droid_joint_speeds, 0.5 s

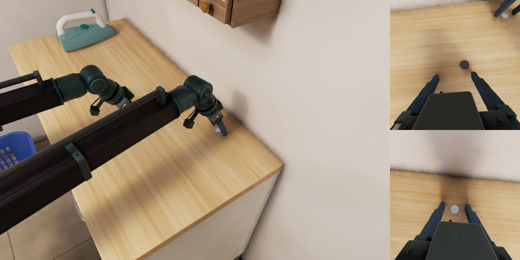R joints -10 225 237 -4 -64 10, 1007 -21 16, 44 1 -90, 1 -100 0, 50. L joints 0 91 133 0 -58 0, 802 170 28, 53 0 -85, 0 -100 0, 80. Torso joints 621. Camera 528 -517 717, 41 55 -73, 82 -57 4

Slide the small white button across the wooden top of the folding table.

[0.00, 0.000, 0.000, 0.00, 0.00, 0.00, 0.76, 0.00, 0.000, 0.000, 0.00, 0.00, 0.00, 0.00, 0.000]
